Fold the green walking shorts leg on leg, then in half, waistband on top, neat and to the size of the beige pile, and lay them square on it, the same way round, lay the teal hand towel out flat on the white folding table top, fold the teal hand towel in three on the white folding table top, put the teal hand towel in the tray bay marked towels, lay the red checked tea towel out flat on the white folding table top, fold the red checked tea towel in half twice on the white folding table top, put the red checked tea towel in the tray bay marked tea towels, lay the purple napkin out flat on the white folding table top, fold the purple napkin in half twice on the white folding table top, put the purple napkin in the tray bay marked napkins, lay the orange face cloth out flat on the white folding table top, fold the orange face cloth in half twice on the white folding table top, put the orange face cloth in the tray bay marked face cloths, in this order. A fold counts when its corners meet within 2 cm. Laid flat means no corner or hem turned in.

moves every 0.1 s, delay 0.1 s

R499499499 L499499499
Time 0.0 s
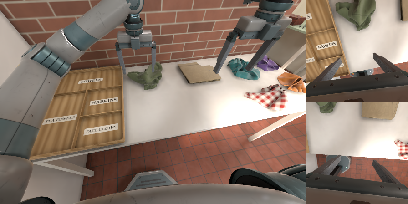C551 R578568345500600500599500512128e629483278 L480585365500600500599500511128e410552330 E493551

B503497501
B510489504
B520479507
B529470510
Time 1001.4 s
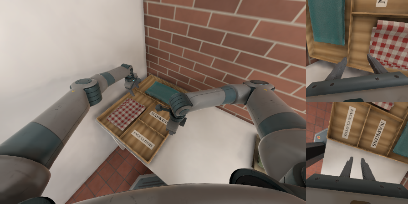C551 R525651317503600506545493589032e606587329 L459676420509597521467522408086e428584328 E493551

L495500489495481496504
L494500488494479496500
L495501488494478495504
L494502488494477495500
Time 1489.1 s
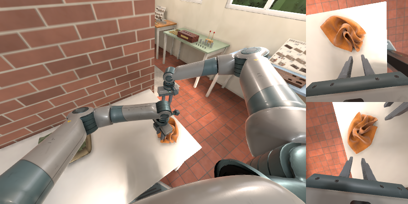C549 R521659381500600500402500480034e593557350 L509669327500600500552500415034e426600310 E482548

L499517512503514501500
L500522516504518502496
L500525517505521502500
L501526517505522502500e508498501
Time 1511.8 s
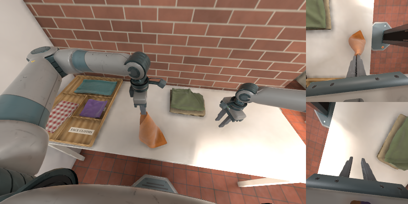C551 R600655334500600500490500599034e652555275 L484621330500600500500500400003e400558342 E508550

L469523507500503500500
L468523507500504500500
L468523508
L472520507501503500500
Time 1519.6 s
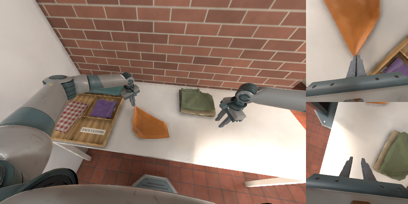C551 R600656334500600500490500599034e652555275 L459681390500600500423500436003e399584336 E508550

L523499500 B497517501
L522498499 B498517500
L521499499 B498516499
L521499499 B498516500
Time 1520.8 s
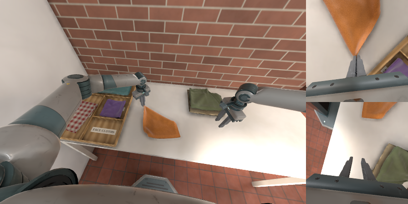C551 R600656334500600500490500599034e652555275 L478681390500600500423500436003e414586340 E508550

L512499499 B499509500
L510499499 B499507500
L508499499 B499506500
L507499499 B499505500
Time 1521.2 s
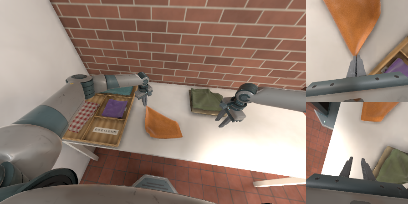C551 R600656334500600500490500599034e653555275 L481681390500600500423500436003e416586341 E508550

L505499499 B500503500
L503499499 B500502500
hold
hold
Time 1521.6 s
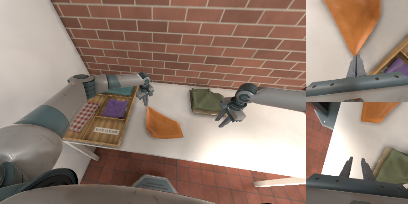C551 R600656334500600500490500599034e652555275 L483681390500600500423500436003e418587341 E508550

hold
R490499499500505500500
R480499499500510499500
R467499499501516499500
R457500500501520499500
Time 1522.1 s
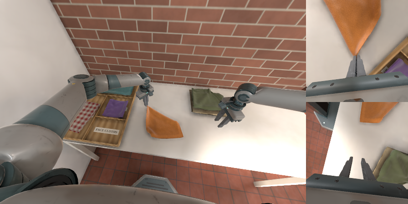C551 R597656334500600500496500600034e650556278 L483681390500600500423500436003e418587341 E508550

R451500499501522499500
R448501499501524499500e475506537
R447503499501524499500
R445505499500525499500
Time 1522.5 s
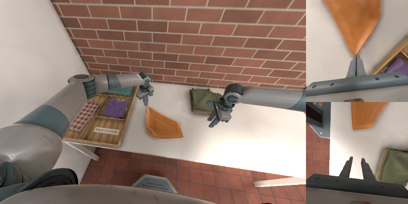C551 R585656334501600501516499599034e646557285 L483681390500600500423500436003e418587341 E508550

R445507500500525499500
R444507501501525499500
R444507501501525499500
R442506501501525499500e456515540
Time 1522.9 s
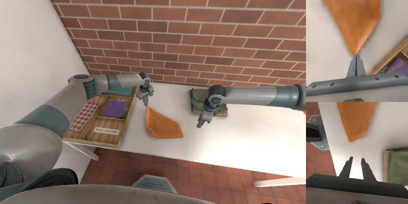C551 R566659334503600501545498589034e633563300 L483681390500600500423500436003e418587341 E508550

R441506501501525499500e453515539
R438506501501525499500e450516538
R438507501501525499500e448518535
R438507502501525499500e447519532
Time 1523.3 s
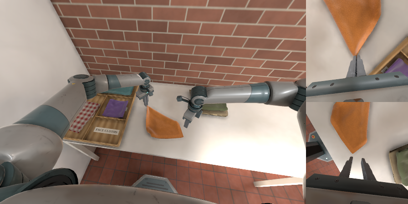C551 R550661335505600500565497576034e623566309 L483681390500600500423500436003e418587341 E508550

R437509502501525499500e445521530
R436511503502525499500e443523527
R436516503502524500500e441525523
R437519504502524500500
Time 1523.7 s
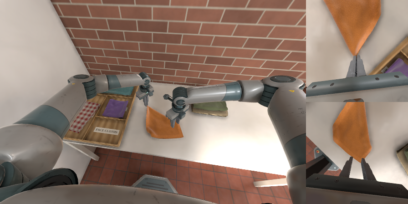C551 R528664336506600500585495553034e601573321 L483681390500600500423500436003e418586341 E508550

R435521505502524500500
R434522505502525500500
R433524504502525500500
R434525503502524500500e434528505
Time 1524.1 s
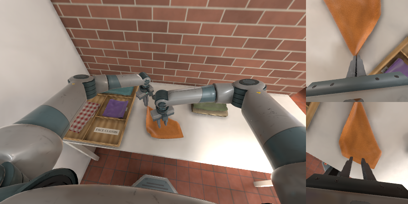C551 R511670338507600500595494532034e587581324 L483681390500600500423500436003e418587341 E508550

R442523502502521500500
R454518500502517500500
R472511500
R486504499
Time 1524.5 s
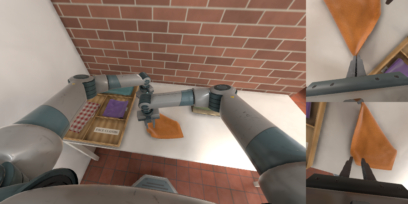C551 R491679339508600499599492507034e566590325 L483681390500600500423500436003e419587341 E508550

R495501499501502501500
hold
hold
hold
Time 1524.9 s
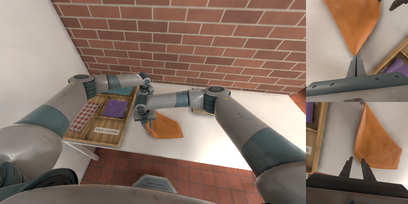C551 R488679339507600500600493503034e564590325 L483681390500600500423500436003e418587341 E508550

R501499499
hold
R502499499
R503499499
hold
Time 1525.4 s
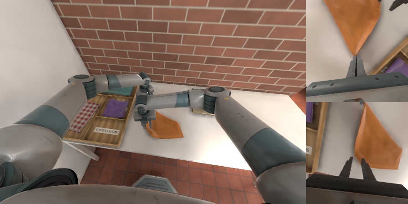C551 R488679339507600500600493504034e565590325 L483681390500600500423500436003e418587341 E508550

hold
R502499499
hold
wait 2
R501506502500499500503
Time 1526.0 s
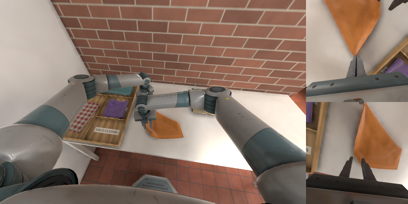C551 R489679339507600500600493504034e565590325 L483681390500600500423500436003e418587341 E508550

R500513504500497499500
R498521506500495499495
R496525508501493499494
R496526507501493499500
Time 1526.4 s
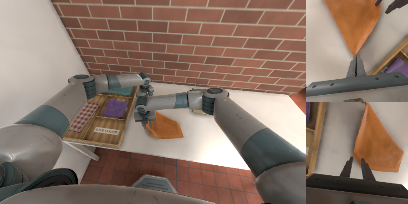C551 R488684340508600500599492507031e564592324 L483681390500600500423500436003e418587341 E508550

R497526505501493499500
R499524502
R500520501e492509497
R500516500
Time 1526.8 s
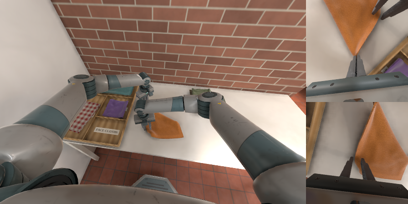C551 R488693342509600501599491514031e559597323 L483681390500600500423500436003e418587341 E508550

R501512499
R501507499
hold
hold
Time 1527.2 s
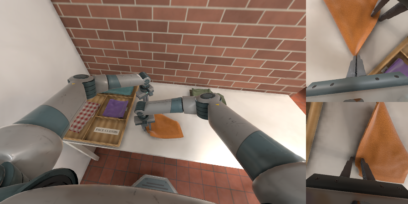C551 R487695343509600501599491514031e558597323 L483681390500600500423500436003e418587341 E508550

hold
R502502499500500500495
R502502499500500500490
R503502499
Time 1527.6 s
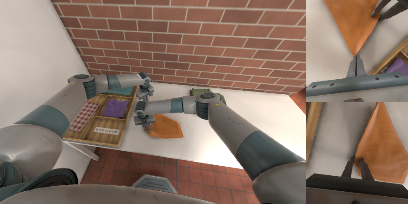C551 R487695343509600501599491514021e558597323 L483681390500600500423500436003e418587341 E508550

R503502499500500500497
hold
R502502499500500500497
R503502499
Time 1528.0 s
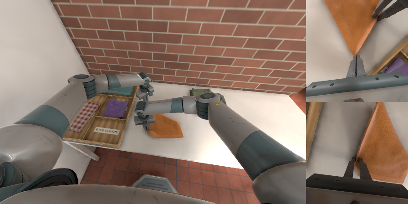C551 R488695343509600501599491514016e559597323 L483681390500600500423500436003e418587341 E508550

R503502499500500501495
hold
R503503499500500501497
R503502499
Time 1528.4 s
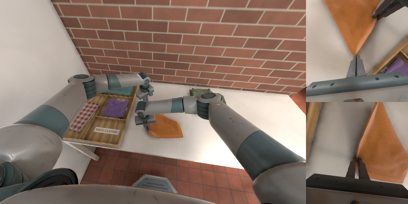C551 R488695343509600502599491514008e559597323 L483681390500600500423500436003e418587341 E508550

R503501498
hold
R504500499
hold
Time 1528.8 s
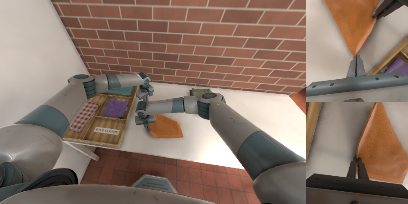C551 R489695343508600502599491514008e560597323 L483681390500600500423500436003e419587341 E508550

hold
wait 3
R501498498
R500495499
R499490499
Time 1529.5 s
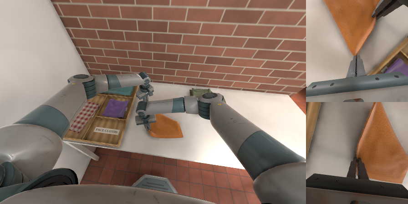C551 R489695343508600502599491514007e561597323 L483681390500600500423500436003e418586341 E508550

R498484499500500500495
R499477498
R500472499
R501467498
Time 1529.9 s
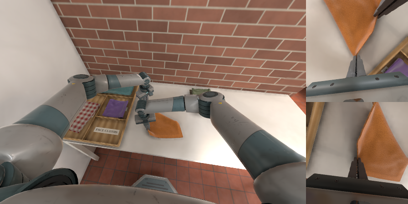C551 R488690343509600501599491514003e561594324 L483681390500600500423500436003e418586341 E508550

R502464498e505479508
R502466497
R502471497
R502481497
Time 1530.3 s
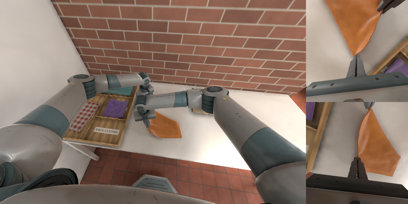C551 R489681342508600502599492514003e563589325 L483681390500600500423500436003e418586341 E508550

R501489497
hold
hold
hold
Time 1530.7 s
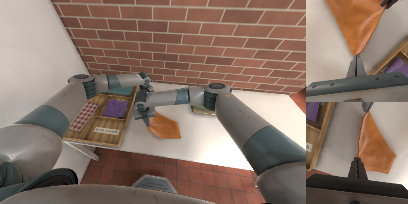C551 R489676342509600501599491514003e564587326 L483681390500600500423500436003e418587341 E508550

hold
hold
R500499499
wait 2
R502492497500499501500 L501489499500501500500
R505484496499498502500 L501478499
R510474495499496503500 L502465498500502500500
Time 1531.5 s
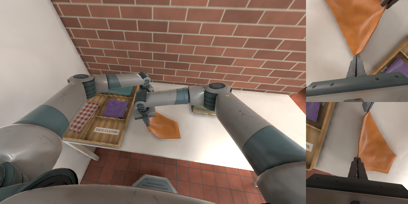C551 R489674341508600501599492515003e565586326 L483679390500600500423500436003e418585341 E508550

R514469494499494504500 L504458495500503500500
R518465492499493504500 L503454492500503500500
R520464491499492505500e533479501 L502453490500503500500
R522463492499491504500e533476500 L501455489
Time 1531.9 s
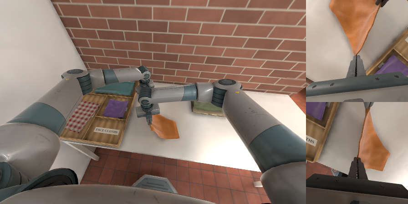C551 R494665340503600501598497522003e574580327 L484666389501600501422501438003e414579342 E508550

R523463493499488503500e533475500 L501457487499499501500
R525462493499484502500e532474499 L500459483499495501500e492478503
R528462493499481501500e531473498 L499459479499491501500
R531462493499478500500 L498459475500489500500
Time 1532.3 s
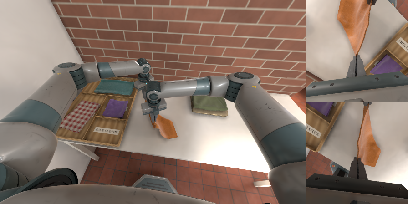C551 R500654338500600501594500534003e581574327 L484654385500600500423500436003e411573343 E508550

R534462492499477500500 L497459473500489500500
R534463492499477500500 L496461471499488500500
R533463493500477500500 L497463471499488500500
R532464494500477499500 L497465471499488500500
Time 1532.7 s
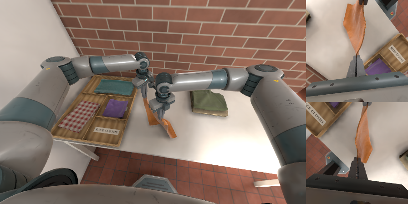C551 R511641336500600500582500558003e595563325 L483640376500600501433501426003e405566342 E508550

R531465495500477499500 L498467471499487500500
R529467496500476499500 L498469471499485500500
R526470496500476500500 L498471471500483500500
R524473498500475500500 L499473470500482500500
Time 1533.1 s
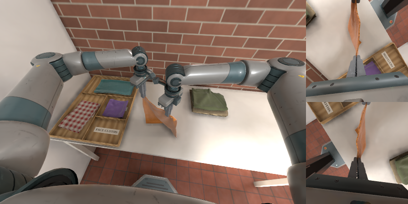C551 R519632335500600500567500574003e602557323 L482632369501600500443501418003e401562341 E508550

R523474500499475500500 L500474467499481501500
R523474503500475499500 L502476466499480501500
R523474505500475499500 L503476466499480500500
R522476506500475500500e517483490 L505477466500480500500e501486502
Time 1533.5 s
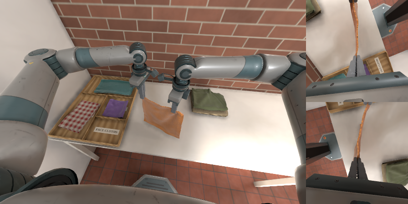C551 R527623336500600500542500591003e610551318 L482623358500600501463501407003e399558341 E508550

R521477507500476500500 L505477466500480500500
R517481506500479500500 L505481469499483500500
R514486505500483500500 L504485474499486500500
R509492503500489500500 L502491483
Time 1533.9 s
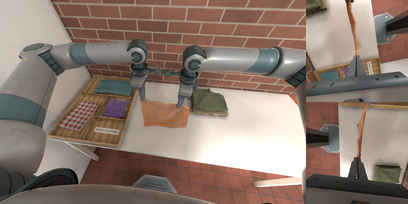C551 R533617338500600500521500598003e614547316 L484617349500600501480501402003e399554341 E508550

L501495490
hold
L500499498500499500500
hold
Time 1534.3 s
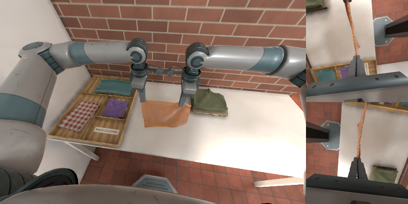C551 R534616339500600500514500599003e616546315 L484616346500600500485500401003e399553341 E508550

hold
hold
hold
hold
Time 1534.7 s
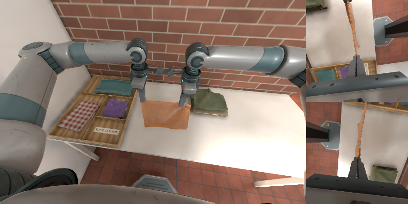C551 R534616339500600500514500599003e616546315 L484616346500600500486500401003e399553341 E508550

hold
hold
hold
hold
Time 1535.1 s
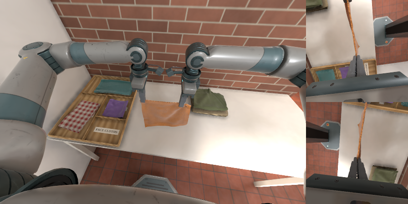C551 R534616339500600500514500599003e616546315 L484616346500600500486500401003e399553341 E508550

L500499498500499500500
hold
hold
L500499499
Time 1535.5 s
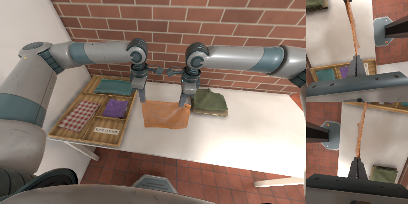C551 R534616339500600500514500599003e616546315 L484616346500600500486500401003e399553341 E508550

hold
hold
hold
hold
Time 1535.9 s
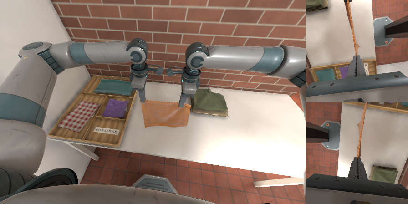C551 R534616339500600500514500599003e616546315 L484616346500600500486500401003e399553341 E508550

hold
hold
hold
hold
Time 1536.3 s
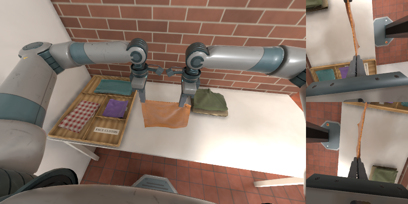C551 R534616339500600500514500599003e616546315 L484616346500600500486500401003e399553341 E508550

hold
hold
hold
B497501500
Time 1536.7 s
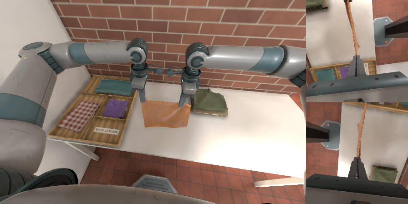C551 R534616339500600500514500599003e616546315 L484616346500600500486500401003e400553341 E508550

B489503500
B476507500
B463510500
B452513500
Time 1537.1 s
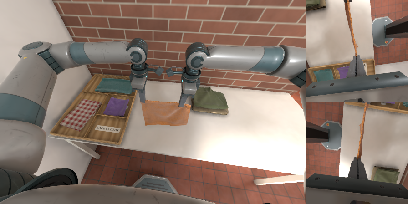C551 R534617337500600499514501599003e615545312 L484616345500600499486499401003e398553338 E508550

B444515500
B440516500
B441516500
B445515501
